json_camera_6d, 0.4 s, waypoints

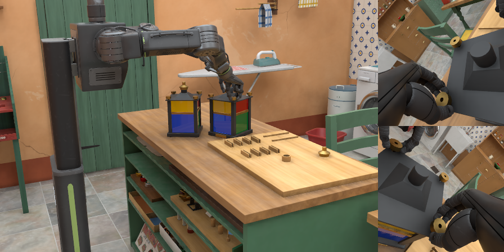R 194 -123 1864, 2 97 26, 85 -15 50, 18, tips 12 24 104, 20 54 105, 5 55 105, -8 33 50, -17 33 45. L 181 -169 2033, 1 96 26, -100 1 -2, 18, tips 13 -25 104, 20 -55 106, 5 -55 105, -8 -33 50, -18 -33 45. Base. Camera 572, -3 -96 -26
{"right": {"position": [0.194, -0.123, 1.864], "rotation": [-0.521, -0.212, 0.827, 0.854, -0.150, 0.499], "gripper": 0.018, "thumb": [0.012, 0.024, 0.104], "index": [0.020, 0.054, 0.105], "middle": [0.005, 0.055, 0.105], "ring": [-0.008, 0.033, 0.050], "little": [-0.017, 0.033, 0.045]}, "left": {"position": [0.181, -0.169, 2.033], "rotation": [0.020, 0.264, -0.964, -1.000, 0.013, -0.017], "gripper": 0.018, "thumb": [0.013, -0.025, 0.104], "index": [0.020, -0.055, 0.106], "middle": [0.005, -0.055, 0.105], "ring": [-0.008, -0.033, 0.050], "little": [-0.018, -0.033, 0.045]}, "base": [0.000, 0.000, 0.000]}

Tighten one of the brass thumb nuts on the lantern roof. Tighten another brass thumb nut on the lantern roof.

{"right": {"position": [0.193, -0.123, 1.864], "rotation": [0.287, -0.259, 0.922, 0.957, 0.041, -0.286], "gripper": 0.003, "thumb": [0.014, 0.033, 0.102], "index": [0.019, 0.049, 0.103], "middle": [0.005, 0.049, 0.102], "ring": [-0.009, 0.033, 0.048], "little": [-0.017, 0.033, 0.043]}, "left": {"position": [0.182, -0.171, 2.034], "rotation": [-0.720, 0.203, -0.663, -0.693, -0.166, 0.702], "gripper": 0.003, "thumb": [0.014, -0.036, 0.102], "index": [0.019, -0.046, 0.103], "middle": [0.005, -0.050, 0.103], "ring": [-0.008, -0.034, 0.048], "little": [-0.018, -0.034, 0.044]}, "base": [0.000, 0.000, 0.000]}
